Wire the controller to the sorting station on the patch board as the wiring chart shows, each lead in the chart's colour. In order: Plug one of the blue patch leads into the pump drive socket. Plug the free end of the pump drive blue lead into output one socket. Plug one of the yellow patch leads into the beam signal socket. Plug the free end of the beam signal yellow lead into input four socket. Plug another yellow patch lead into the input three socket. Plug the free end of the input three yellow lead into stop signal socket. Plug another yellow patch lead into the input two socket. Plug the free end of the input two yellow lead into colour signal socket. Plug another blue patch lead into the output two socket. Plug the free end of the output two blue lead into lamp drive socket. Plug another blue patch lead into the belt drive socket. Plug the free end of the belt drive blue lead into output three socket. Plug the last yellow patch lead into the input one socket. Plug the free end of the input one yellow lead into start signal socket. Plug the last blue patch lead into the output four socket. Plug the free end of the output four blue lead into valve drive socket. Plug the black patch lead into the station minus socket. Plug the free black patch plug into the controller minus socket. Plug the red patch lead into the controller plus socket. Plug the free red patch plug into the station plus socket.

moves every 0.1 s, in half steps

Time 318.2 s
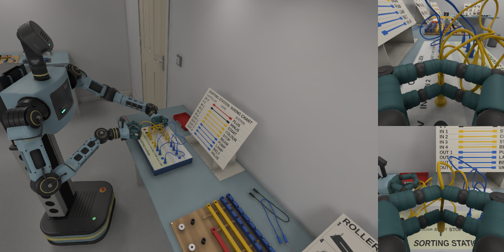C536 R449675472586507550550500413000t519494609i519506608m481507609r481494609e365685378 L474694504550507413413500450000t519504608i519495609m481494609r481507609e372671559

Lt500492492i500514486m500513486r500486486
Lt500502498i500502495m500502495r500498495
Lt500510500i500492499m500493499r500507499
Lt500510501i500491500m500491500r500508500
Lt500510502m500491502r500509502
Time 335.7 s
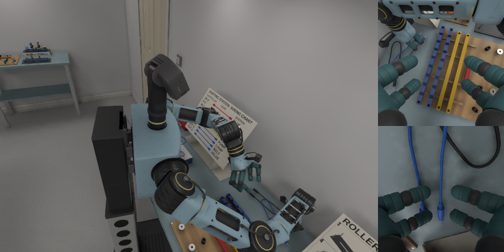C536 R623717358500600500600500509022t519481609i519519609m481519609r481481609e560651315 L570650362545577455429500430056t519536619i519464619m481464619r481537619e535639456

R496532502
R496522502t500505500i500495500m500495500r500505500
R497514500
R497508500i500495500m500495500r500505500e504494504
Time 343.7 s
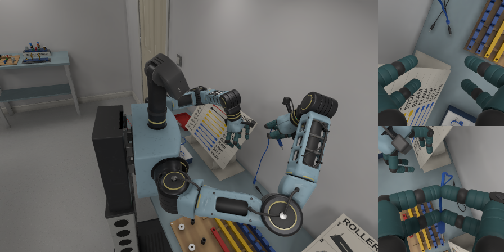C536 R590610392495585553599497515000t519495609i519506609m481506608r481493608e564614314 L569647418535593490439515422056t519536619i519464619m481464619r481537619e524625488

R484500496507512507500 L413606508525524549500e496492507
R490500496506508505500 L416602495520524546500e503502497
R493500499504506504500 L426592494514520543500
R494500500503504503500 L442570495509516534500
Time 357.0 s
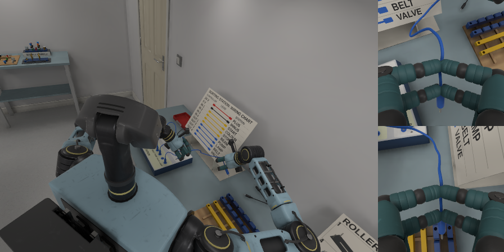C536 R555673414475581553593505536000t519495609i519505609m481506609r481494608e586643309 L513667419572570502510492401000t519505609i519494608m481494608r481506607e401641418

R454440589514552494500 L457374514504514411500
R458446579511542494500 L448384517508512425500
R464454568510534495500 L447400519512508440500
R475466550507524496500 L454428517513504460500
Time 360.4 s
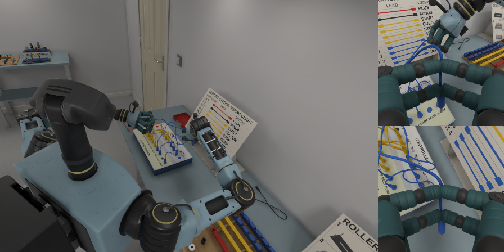C536 R517662445495577564600500508000t519495610i519506609m481506609r481494609e550639342 L472642437597526500500500400000t519505609i519494609m481494608r481506608e345635416

hold
hold
R495490485501494501500 L501504499503498503500
R485480472502488504500 L497510503506498505500
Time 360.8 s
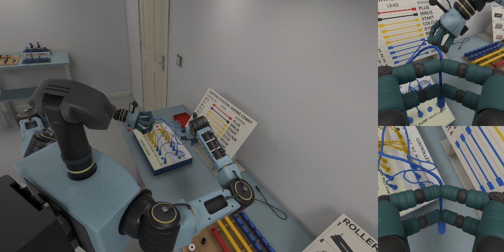C536 R517662445494577564600500509000t519495610i519506609m481506609r481494609e550639342 L471642437596526500500500400000t519505609i519494609m481494608r481506608e345635416

R473466453504478507500 L492518506510494507500
R464454436509466511500i500488490m500490491r500510491 L489526509514492511500
R455440419516454518500t500510492i500486488m500488489r500512490 L488536513520490514500
R448438410523444522500t500511491i500485486m500486487r500514488 L486544517527488515500
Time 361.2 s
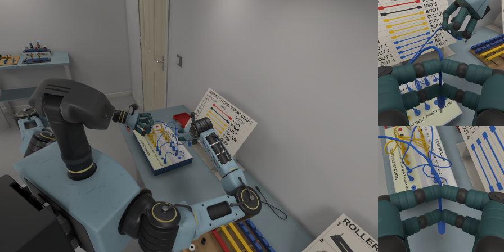C536 R511654435478573565596505527000t519495610i519506609m481506609r481494609e554640334 L470647439595532506504508400000t519505609i519494609m481494608r481506608e344634416

R449460417535442527500t500512489i500483484m500484485r500515486 L482552522534488516500t500491493i500512490m500511491r500489491
R457494435545446531500t500513488i500481482m500483483r500517484 L478560526539486514500t500490491i500514488m500512489r500487489
R484542479553460534500t500514486i500480479m500481480r500518481 L477566530537486510500t500489490i500515486m500514487r500486487
R511584524558474532500t500514487 L477570530531486502500t500488489i500517484m500516485r500484485
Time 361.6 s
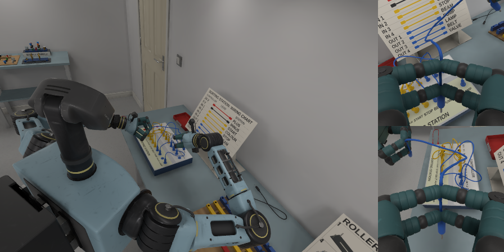C536 R502651424446549568581509558000t519495609i519505609m481506609r481494608e556648318 L466657444591536521510530405000t519505609i519494609m481494608r481506608e342635414

R531612554556494528500 L480566530518482490500t500487488i500518482m500517483r500483483
R536622567552510524500 L482558525502480477500t500486487i500519481m500518482r500482482
R532624568543522519500 L486544515486478468500t500487488i500517483m500516484r500483484
R522620567533528512500e409602521 L487532507478476462500t500486487i500519481m500518482r500482482
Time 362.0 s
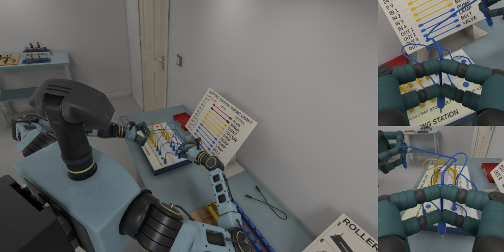C536 R508670435440517579580503560000t519495609i519505609m481506609r481494608e545668315 L463668449591526533524532408000t519505609i519494609m481494608r481506608e340642410

R499600568521526506500r500518482e415576538 L489526506475474463500
R477574569511518502500e429548552 L489524509473474464500
R467546565e447526560 L490522510476476470500
R466526559503506500500e462510558 L492520509481480474500
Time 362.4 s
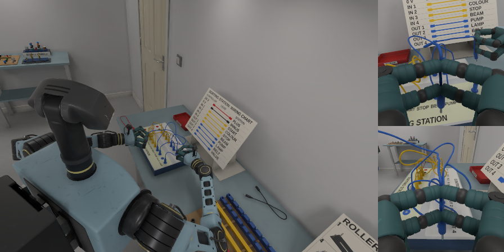C536 R506684447449507586586500551000t519495609i519505609m481506609r481494608e532679323 L462672451590512543542510410000t519505609i519494609m481494608r481506608e342661399

R472512550e473502549 L495516506487484482500t500487488i500518483m500517484r500483484
R477506539e480498542 L494514503491488489500t500489490i500515486m500514487r500486487
R485502522e487496526 Lt500491493i500512490m500511491r500489491
Re495496511 Lt500493494i500510492m500509493r500491493
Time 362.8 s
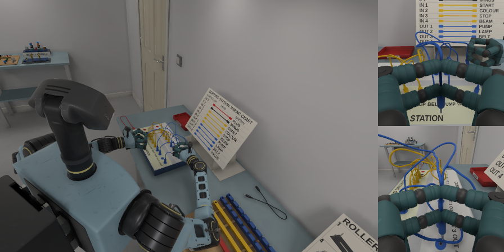C536 R501686455450506586587500550000t519495609i519505609m481506609r481494608e528679331 L460675453587508549549500413000t519505609i519494609m481494608r481506608e344669391

Rt500513488i500481481m500482482r500517483
Rt500510491i500485486m500486487r500514488
R501498499t500508494i500488491m500489491r500510492
Rt500507495i500489492m500490492r500509493
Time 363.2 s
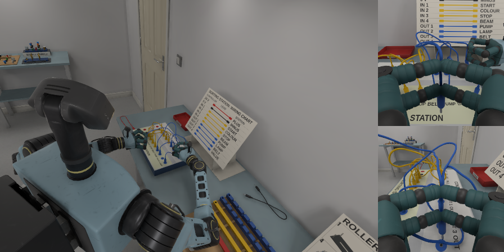C536 R501686455450507587587500550000t519495609i519505609m481507609r481494609e528678331 L460675453587507549549500413000t519505609i519494609m481494608r481506608e344669391

hold
R499498499i500489491
R500496500t500508494
hold
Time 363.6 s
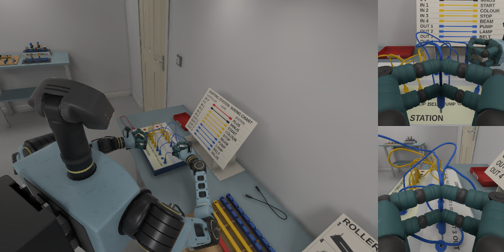C536 R501686456450507587587500550000t519495610i519506610m481507609r481494609e528678331 L460675453587507549549500413000t519505609i519494609m481494608r481506608e344669391

hold
hold
R493506504
R488514510
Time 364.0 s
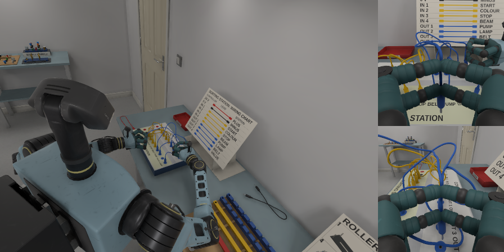C536 R501686456450506587587500550000t519495610i519506610m481507609r481494609e528678332 L460675453587507549549500413000t519505609i519494609m481494608r481506608e344669391

R486524512
R490526505
R500520492
R509508479
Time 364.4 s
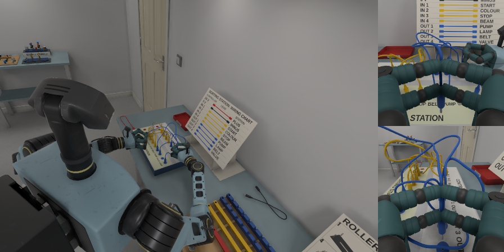C536 R499690457450506587587500550000t519495610i519506610m481507609r481494609e524680333 L460675453587507549549500413000t519505609i519494609m481494608r481506608e344669391

R516502471
R518500470
R516500471
R512498476
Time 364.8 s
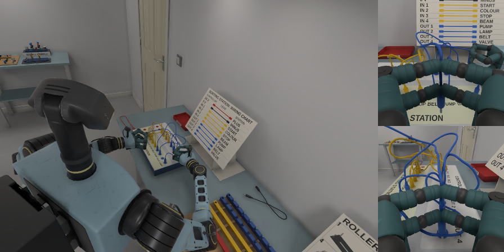C536 R502691453451507587587500550000t519495610i519506610m481507609r481494609e526681329 L460675453587507549549500413000t519505609i519494609m481494608r481506608e344669391

R503492494
R493486513t500509493i500487489m500488490r500511490
R484478526t500508494i500489491m500490492r500509492
R484474526
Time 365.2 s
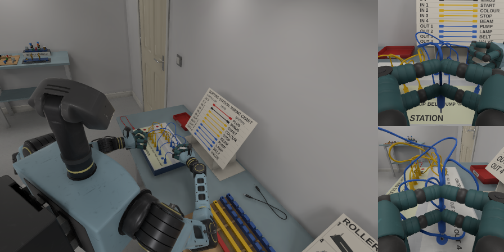C536 R501688455450506587587500550000t519495610i519506610m481507609r481494609e526680330 L460675453587507549549500413000t519505609i519494609m481494608r481506608e344669391

R488480516
hold
hold
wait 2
R500502497
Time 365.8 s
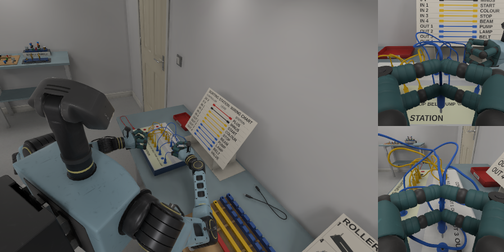C536 R500686456451507587587500550000t519495610i519506610m481507609r481494609e527679332 L460675453587507549549500413000t519505609i519494609m481494608r481506608e344669391

R500508497
R500512497
R500516497
R500512497
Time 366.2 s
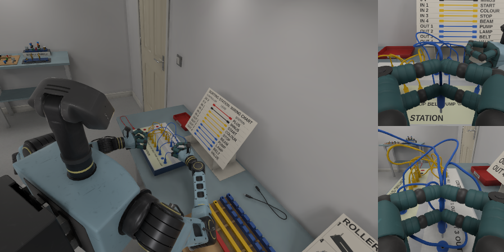C536 R500688456450507587587500550000t519495610i519506610m481507609r481494609e525680332 L460675453587507549549500413000t519505609i519494609m481494608r481506608e344669391

R500510494
R503504491
R505502489
R507498487
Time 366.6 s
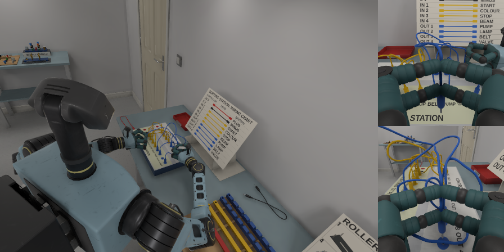C536 R500690455451507587587500550000t519495610i519506610m481507609r481494609e525680331 L460675453587507549549500413000t519505609i519494609m481494608r481506608e344669391

R507498487
R504502493
R500508497
R499508499
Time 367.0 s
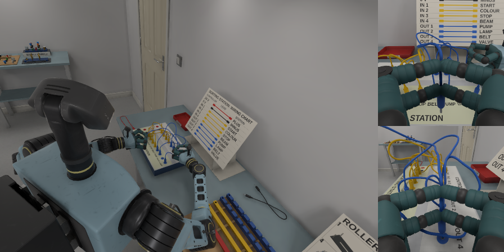C536 R501691454451507587587500550000t519495610i519506610m481507609r481494609e525681330 L460675453587507549549500413000t519505609i519494609m481494608r481506608e344669391

R501508496
R505506491
R510506487t500508493i500488490m500489490r500510491
R510510487t500510492i500486488m500487488r500512489
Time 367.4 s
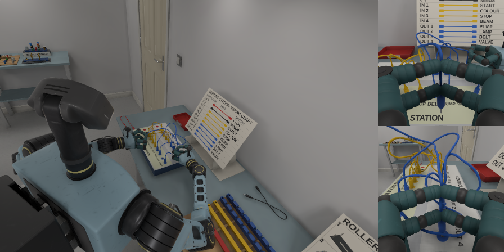C536 R501691453451506587587500550000t519495610i519506610m481507610r481493609e525681329 L460675452587507549549500413000t519505609i519494609m481494608r481506608e344669391

R510516490t500511490i500484485m500485486r500514487
R505522494t500512489i500483484m500484484r500516485
R503522494t500513488i500481482m500482482r500518483
R501526496t500514486i500480479m500481479r500519480
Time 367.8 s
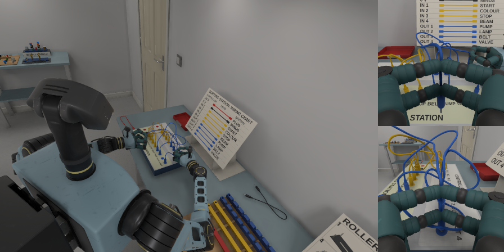C536 R502693453450506587587499550000t519495609i519505609m481507610r481493609e524682329 L460675452587507549549500413000t519505609i519494609m481494608r481506608e344669391

R501530496497500500500
hold
hold
Rt500514487
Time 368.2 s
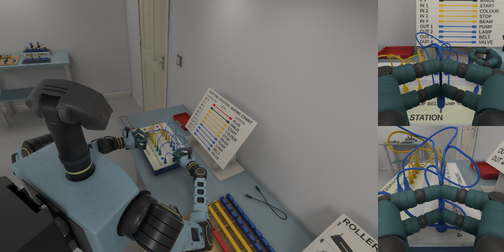C536 R502694452450506587587500550000t519495609i519505609m481507610r481493609e523682329 L460675452587507549549500413000t519505609i519494609m481494608r481506608e344669391

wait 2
R500514497
R500506497
R500500497
R500496497
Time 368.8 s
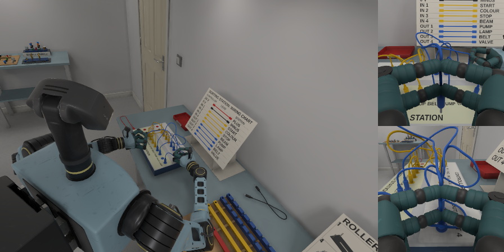C536 R502694452451507587587500550000t519495609i519505609m481507610r481493609e524682329 L460675452587507549549500413000t519505609i519494609m481494608r481506608e344669391

hold
Ri500481480m500481480
R500498497t500509491i500486486m500486486r500514486
Rt500499497i500498495m500498495r500502495
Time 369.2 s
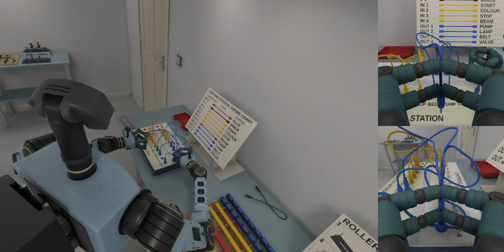C536 R502694452450507587587500550000t519495609i519505609m481507610r481493609e524682329 L460675453587507549549500413000t519505609i519494609m481494608r481506608e344669391

Rt500491499i500508499m500507499r500493499
Rt500490500i500510500m500508500r500491500
Rm500509501r500491501
Rt500497501i500505501m500505501r500495501
